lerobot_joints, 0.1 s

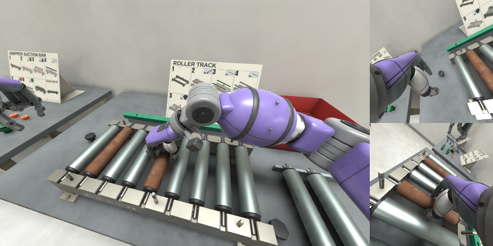R joints 109 28 -73 115 77 -67 8, 431 68 881, 0 0 -100, 22 97 0, 20, tips 15 22 124, 16 70 125, 7 44 67, -10 40 59. L joints 133 91 -74 114 86 -79 23, 458 405 1012, 0 0 -100, -100 0 0, 26, tips 15 -18 124, 15 -76 125, 7 -43 74, -10 -40 66. Torso joints 312. Base. Head 0 39. Camera 202 0 1204, 78 0 -63, 0 -100 0
{"right_j1.pos": 108.8, "right_j2.pos": 27.8, "right_j3.pos": -73.4, "right_j4.pos": 115.1, "right_j5.pos": 77.1, "right_j6.pos": -67.3, "right_j7.pos": 7.7, "right_grip.pos": 21, "right_thumb_x.pos": 15.4, "right_thumb_y.pos": 21.9, "right_thumb_z.pos": 124.2, "right_index_x.pos": 15.7, "right_index_y.pos": 70.0, "right_index_z.pos": 125.2, "right_middle_x.pos": 6.5, "right_middle_y.pos": 43.6, "right_middle_z.pos": 66.9, "right_ring_x.pos": -9.9, "right_ring_y.pos": 40.2, "right_ring_z.pos": 59.1, "left_j1.pos": 133.5, "left_j2.pos": 91.4, "left_j3.pos": -74.1, "left_j4.pos": 114.3, "left_j5.pos": 85.9, "left_j6.pos": -79.3, "left_j7.pos": 23.3, "left_grip.pos": 27, "left_thumb_x.pos": 14.9, "left_thumb_y.pos": -18.4, "left_thumb_z.pos": 124.4, "left_index_x.pos": 15.1, "left_index_y.pos": -75.7, "left_index_z.pos": 125.0, "left_middle_x.pos": 6.5, "left_middle_y.pos": -43.3, "left_middle_z.pos": 74.1, "left_ring_x.pos": -10.2, "left_ring_y.pos": -40.3, "left_ring_z.pos": 66.1, "t1.pos": 311.8, "forward.pos": 0.0, "left.pos": 0.0, "turn_left.pos": 0.0, "pan.pos": 0.0, "tilt.pos": 38.9}

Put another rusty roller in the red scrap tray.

{"right_j1.pos": 109.3, "right_j2.pos": 27.7, "right_j3.pos": -73.0, "right_j4.pos": 115.2, "right_j5.pos": 77.7, "right_j6.pos": -67.7, "right_j7.pos": 7.8, "right_grip.pos": 5, "right_thumb_x.pos": 17.5, "right_thumb_y.pos": 50.1, "right_thumb_z.pos": 115.1, "right_index_x.pos": 18.8, "right_index_y.pos": 43.2, "right_index_z.pos": 115.3, "right_middle_x.pos": 6.5, "right_middle_y.pos": 43.6, "right_middle_z.pos": 64.7, "right_ring_x.pos": -9.9, "right_ring_y.pos": 41.1, "right_ring_z.pos": 57.1, "left_j1.pos": 133.5, "left_j2.pos": 91.4, "left_j3.pos": -74.1, "left_j4.pos": 114.3, "left_j5.pos": 85.9, "left_j6.pos": -79.3, "left_j7.pos": 23.3, "left_grip.pos": 27, "left_thumb_x.pos": 14.9, "left_thumb_y.pos": -18.5, "left_thumb_z.pos": 124.4, "left_index_x.pos": 15.1, "left_index_y.pos": -75.8, "left_index_z.pos": 125.0, "left_middle_x.pos": 6.5, "left_middle_y.pos": -43.3, "left_middle_z.pos": 74.2, "left_ring_x.pos": -10.2, "left_ring_y.pos": -40.3, "left_ring_z.pos": 65.6, "t1.pos": 311.9, "forward.pos": -0.1, "left.pos": 0.2, "turn_left.pos": 0.0, "pan.pos": 0.0, "tilt.pos": 38.9}
